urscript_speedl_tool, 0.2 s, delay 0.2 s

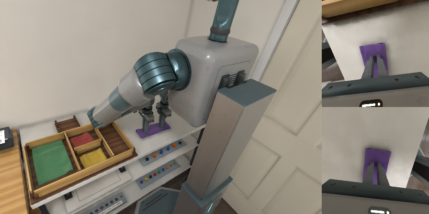R 105 841 1009, 0 100 0, 55 0 -83, 12. L -11 841 931, 0 100 1, -55 -1 83, 12. Base. Camera 855, 7 56 83, 99 -12 0

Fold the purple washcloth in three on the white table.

speedl(in_tool([-0.013, 0.063, -0.003, 0.02, 0.00, -0.03]), a=5) # right
rq_move(231) # right
speedl(in_tool([0.013, -0.061, -0.001, -0.02, -0.01, -0.03]), a=5) # left
rq_move(231) # left
set_base([0.000, 0.000, 0.00])
